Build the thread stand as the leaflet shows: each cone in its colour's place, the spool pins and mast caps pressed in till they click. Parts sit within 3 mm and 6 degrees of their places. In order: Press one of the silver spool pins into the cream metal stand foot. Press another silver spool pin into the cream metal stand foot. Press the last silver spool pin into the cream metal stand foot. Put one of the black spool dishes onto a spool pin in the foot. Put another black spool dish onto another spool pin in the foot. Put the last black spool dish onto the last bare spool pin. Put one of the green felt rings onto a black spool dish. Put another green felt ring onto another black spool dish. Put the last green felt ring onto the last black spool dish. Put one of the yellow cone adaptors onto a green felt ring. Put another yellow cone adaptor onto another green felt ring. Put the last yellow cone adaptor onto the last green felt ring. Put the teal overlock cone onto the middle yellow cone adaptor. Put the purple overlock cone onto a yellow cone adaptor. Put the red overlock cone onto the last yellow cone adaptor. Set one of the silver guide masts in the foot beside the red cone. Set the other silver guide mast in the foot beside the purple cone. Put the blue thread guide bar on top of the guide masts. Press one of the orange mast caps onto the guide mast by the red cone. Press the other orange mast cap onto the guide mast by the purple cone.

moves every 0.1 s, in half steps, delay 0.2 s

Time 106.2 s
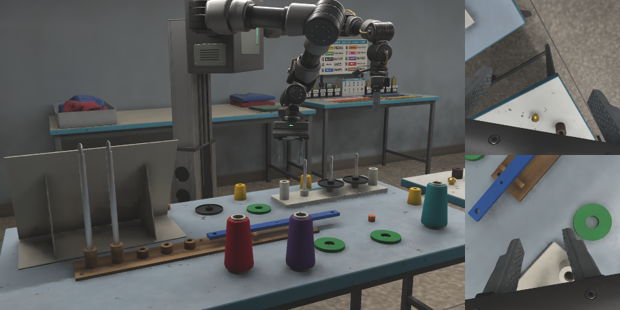C514 R537598581486589457405500531046e565494572 L643568692500600500534500594110e618482744

R422534483500534502500
R422536483500532500500
R420534483500532500500
R417534488500534500500
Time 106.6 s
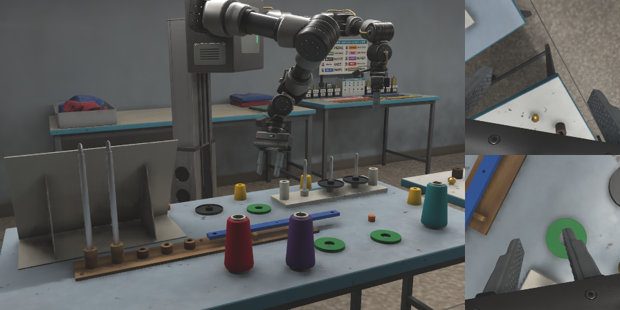C514 R522605578477589461414500551046e557505563 L643568692500600500534500594110e618482744

R420532494500532500500e448546456
R419530500500528500500e438556456
R416528506500522500500e432560461
R413528515500518500500e446562483
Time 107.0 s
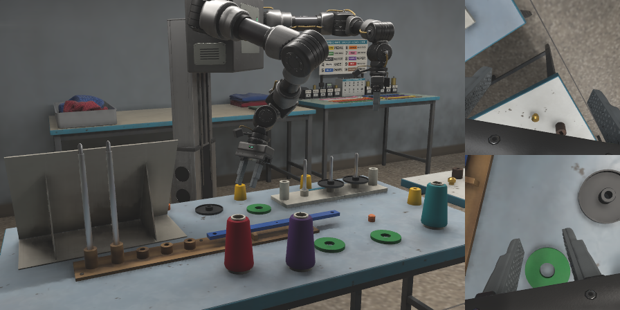C514 R504612576468589467428500570046e546516553 L643568692500600500534500594110e618482744

R413528525500516500500
R414528533500514500500
R424528531500514500500
R449534521e458546501
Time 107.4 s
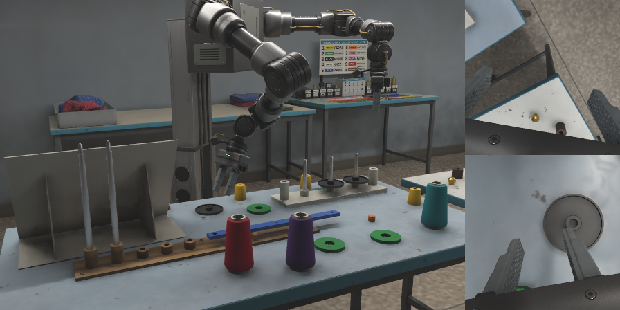C514 R485618581465589471438500578046e536530552 L643568692500600500534500594110e618482744

R477536508e456532491
R492524501e470516491
Re489504494
hold
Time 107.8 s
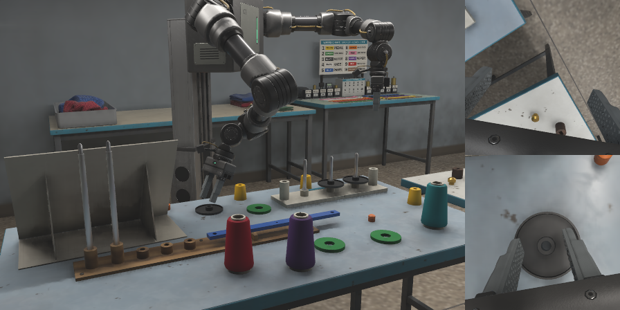C514 R478625583463589473441500580046e528537552 L642568692500600500534500594110e618482744

hold
R500500500
hold
hold
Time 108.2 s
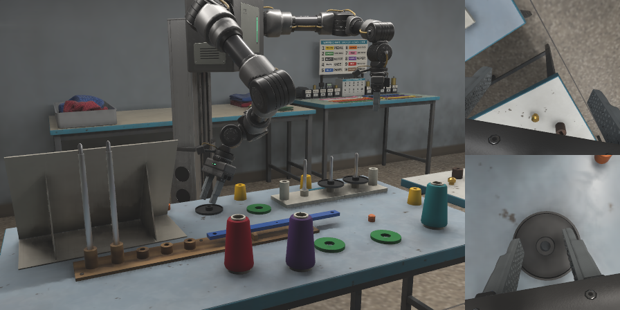C514 R478625584463589473441500580046e527537552 L643568692500600500534500594110e618482744

hold
hold
R502504502
R504508501
R504510501
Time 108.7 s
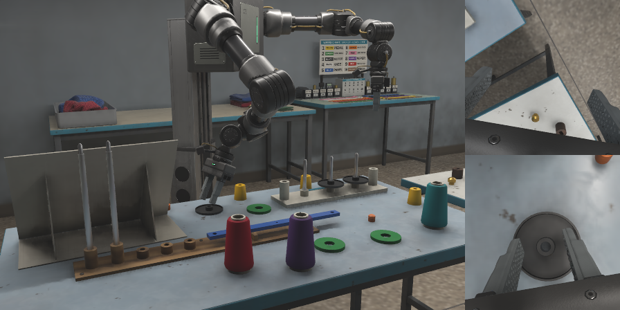C514 R478625584463589473440500580046e527537552 L643568692500600500534500594110e618482744

R502508502
R500508502
R500508502
R500508500
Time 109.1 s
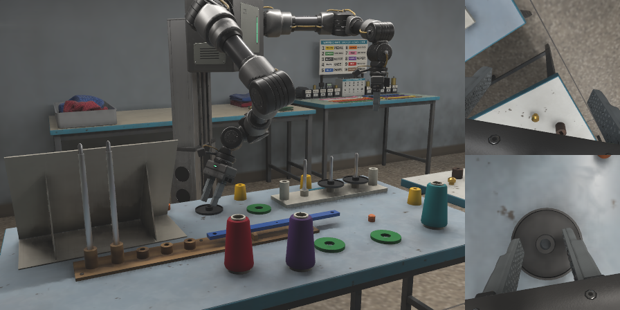C514 R479627584463589473440500580046e527538553 L643568692500600500534500594110e618482744

R500508498e486504490
R500508498e480506487
R500506500e482508491
R500506500
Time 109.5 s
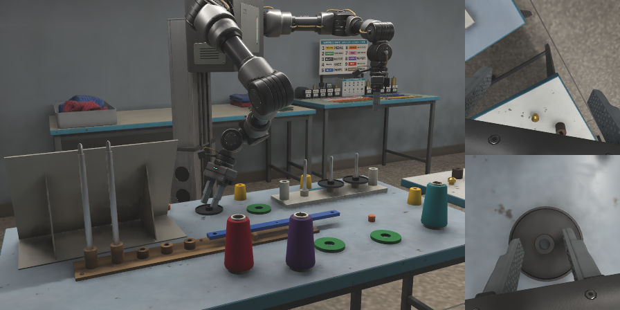C514 R479629584463589473441500580046e524539552 L643568692500600500534500594110e618482744

hold
R500502500
hold
R500500500
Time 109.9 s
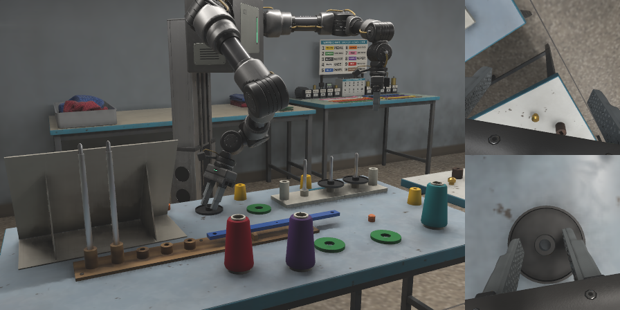C514 R479630584463589473440500580046e523540551 L643568692500600500534500594110e618482744

hold
hold
R500500500500502500493
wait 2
R500500500500500500493
